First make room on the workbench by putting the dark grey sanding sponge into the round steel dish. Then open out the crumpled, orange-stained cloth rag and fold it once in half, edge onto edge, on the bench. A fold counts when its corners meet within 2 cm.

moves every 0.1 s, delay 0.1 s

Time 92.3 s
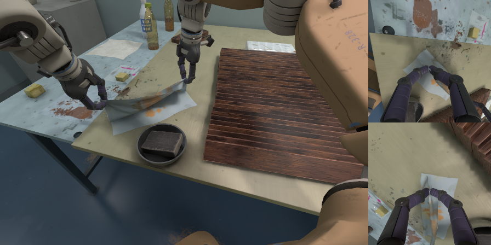C546 R499580382490598519546522414000t500493646i500507646e541510325 L438576347503590544515456588000t500505646i500493648e425510260

R490489512507500504500 L487489517507497498500
R491490512507500504500 L486491518507497499500
R491493511506500503500 L488495517507498499500
R491496511505500502500 L489499515508499499500
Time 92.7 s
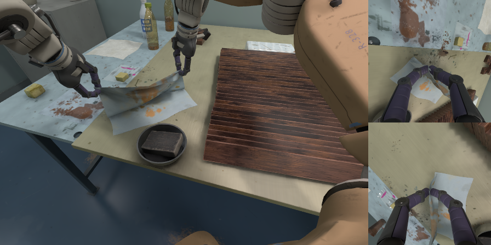C546 R495576389484594529544533417000t500493646i500507646e540510325 L433572356503585553511447584000t500505646i500493648e426512261

R492498510504500502500 L489501513508499499500
R494498507504500502500 L492502510506499499500
R500499499501500501500 L499502500502500500500
R505501491498500499500 L507502488497501501500
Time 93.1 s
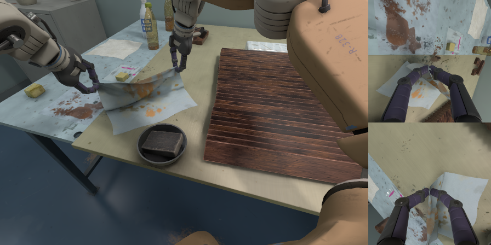C546 R492575393482592534544538419000t500493646i500507646e537512324 L429573362504580560509440580000t500505646i500493648e424516262

R508501487497500498500 L510501482495501501500
R509502486497500498500 L510502481494501501500
R510503485496500498500 L510505481493501501500
R510505484495500497500 L512507481493501501500
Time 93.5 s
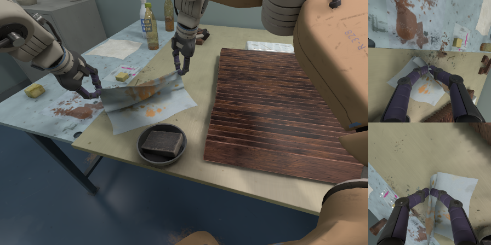C546 R495576389484594529545533417000t500493646i500507646e540510325 L433574355503584554511446584000t500505646i500493648e423513261

R511507484495500497500 L511508480494502501500
R511508483494500497500 L511510480494502501500
R510510483494500497500 L510512481494502501500
R509511485494500496500 L510513483493503502500
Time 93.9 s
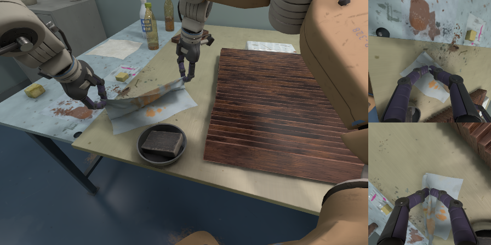C546 R500580382488597522546525415000t500493646i500507646e544510326 L439579348503589546514455588000t500505646i500493648e424511261

R509512486493500496500 L509514484493504502500
R508512488493500497500 L508514485494503502500
R506511489495500497500 L507514487496503501500
R505510491496500497500 L506513489497502501500
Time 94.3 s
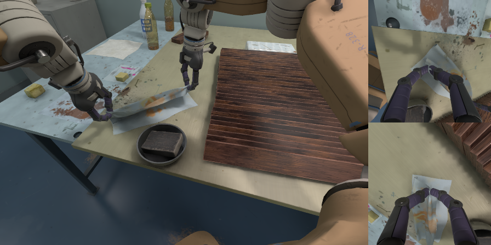C546 R503586377493599512547514413000t500493646i500507646e543512326 L442586341502593537520463591000t500505646i500493648e425512261

R505509492496500497500 L505511490498502501500
R504508494496500498500 L504510491498502501500
R503504495 L502506494
hold
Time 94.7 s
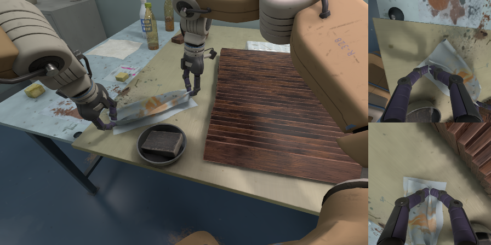C546 R505590375496600506547507412000t500493646i500507646e541515327 L444591338502594534523466591000t500505646i500493648e425514262

hold
R500499497
hold
hold
hold
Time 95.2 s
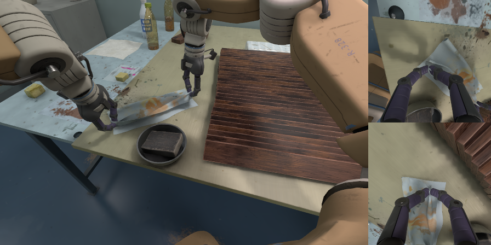C546 R505590375496600506547507412000t500493646i500507646e541515327 L445591338502594534523467591000t500505646i500493648e425514262

hold
hold
hold
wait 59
R497492502502500501500 L497489503502499499500
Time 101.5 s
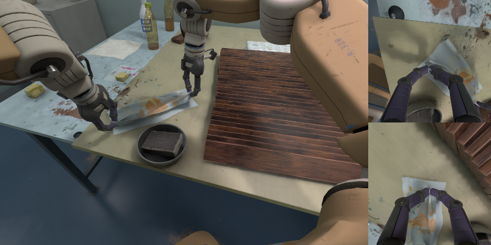C546 R505590375496600506547507412000t500493646i500507646e541515327 L445591338502594534523467591000t500505646i500493648e425514262

R494485506505500502500 L493479508504497498500
R492481508507500503500 L491474511505496498500
R492481509507500503500 L490474513506496498500
R491482511507500504500 L488477516507497498500
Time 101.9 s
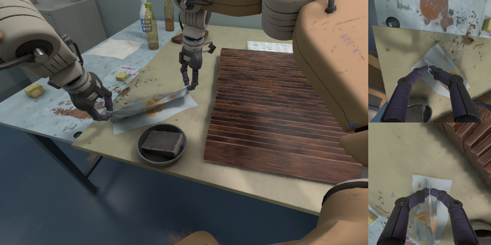C546 R502584379493599514547515413000t500493646i500507646e541513326 L442583343502592540518461590000t500505646i500493648e425512261

R489485513507500504500 L487480518507497497500
R489487515508500504500 L485483520508497498500
R489489515508500504500 L485487521509497498500
R490491514507500504500 L485492521509498498500
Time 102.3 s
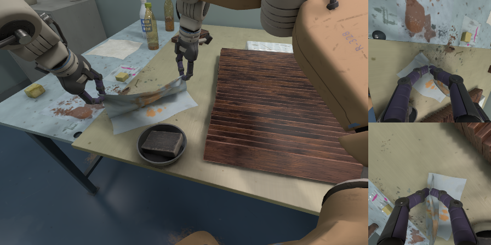C546 R498579386488596524546527415000t500493646i500507646e540511325 L436575352504587549513451586000t500505646i500493648e425512261

R490494513506500504500 L485497521509499499500
R491498511506500503500 L487502519508499499500
R493500510506500503500 L488506518508499499500
R494501508505500503500 L489507516508499499500
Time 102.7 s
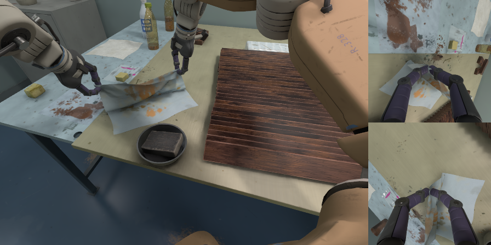C546 R493577393483593532544537418000t500493646i500507646e538512325 L430575362505581559510441580000t500505646i500493648e425517263

R494501508504500502500 L490507514507499499500
R496500504503500501500 L493503507
L498500501
hold
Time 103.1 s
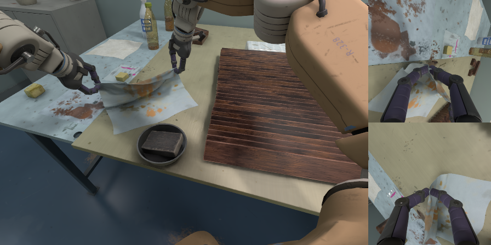C546 R491578396481591537543542420000t500493646i500507646e538514326 L427577368505576565508435576000t500505646i500493648e425523265

hold
hold
hold
L500498495
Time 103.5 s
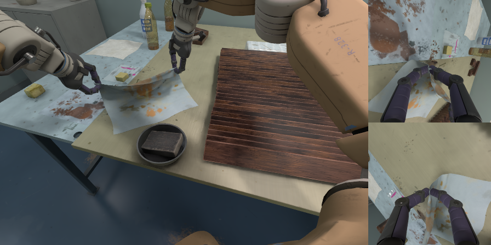C546 R491578396480591537543542420000t500493646i500507646e539514326 L427577369505576565508435576000t500505646i500493648e426524265

hold
hold
hold
hold
